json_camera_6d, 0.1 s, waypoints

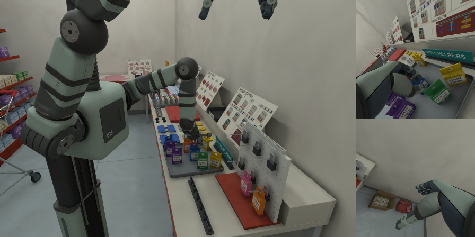R 90 -171 334, 0 93 38, 96 10 -26, 81, tips 13 -10 103, 18 89 104, 3 89 105, -11 90 102. L 119 145 1114, 24 86 46, -13 49 -86, 12, tips 13 -27 105, 20 -52 105, 5 -52 106, -8 -34 55. Base. Camera 1523, 0 -93 -38
{"right": {"position": [0.090, -0.171, 0.334], "rotation": [0.281, -0.363, 0.888, 0.960, 0.105, -0.260], "gripper": 0.081, "thumb": [0.013, -0.010, 0.103], "index": [0.018, 0.089, 0.104], "middle": [0.003, 0.089, 0.105], "ring": [-0.011, 0.090, 0.102]}, "left": {"position": [0.119, 0.145, 1.114], "rotation": [0.962, -0.148, -0.229, -0.129, 0.495, -0.859], "gripper": 0.012, "thumb": [0.013, -0.027, 0.105], "index": [0.020, -0.052, 0.105], "middle": [0.005, -0.052, 0.106], "ring": [-0.008, -0.034, 0.055]}, "base": [0.000, 0.000, 0.000]}

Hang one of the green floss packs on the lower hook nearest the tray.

{"right": {"position": [0.090, -0.170, 0.334], "rotation": [0.281, -0.363, 0.888, 0.960, 0.104, -0.261], "gripper": 0.081, "thumb": [0.013, -0.010, 0.103], "index": [0.018, 0.089, 0.104], "middle": [0.003, 0.089, 0.105], "ring": [-0.011, 0.090, 0.102]}, "left": {"position": [0.119, 0.152, 1.120], "rotation": [0.969, -0.160, -0.189, -0.087, 0.495, -0.864], "gripper": 0.012, "thumb": [0.013, -0.027, 0.105], "index": [0.020, -0.052, 0.105], "middle": [0.005, -0.052, 0.105], "ring": [-0.009, -0.034, 0.055]}, "base": [0.000, 0.000, 0.000]}
